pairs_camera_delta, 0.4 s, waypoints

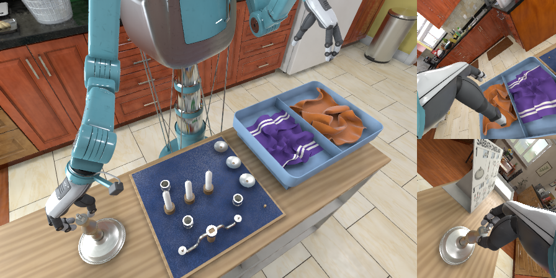R -308 191 556, -2 66 75, -84 40 -37, 27, tips 15 26 124, 25 69 125, 5 68 124. L 311 -271 694, -2 66 75, -69 -55 46, 96, tips 15 12 123, 21 -106 124, 4 -106 125. Base. Camera 713, 2 -66 -75

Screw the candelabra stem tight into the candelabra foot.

R: position x=+0 y=+0 z=+2 rotation rx=+1.5 ry=-35.3 rz=-40.3 grip=+9 thumb thumb_x=+0 thumb_y=-5 thumb_z=+1 index index_x=-1 index_y=+3 index_z=+1 middle middle_x=+1 middle_y=+4 middle_z=+0 | L: position x=+0 y=+1 z=+0 | base forward=+0 left=+0 turn_left=+0.0
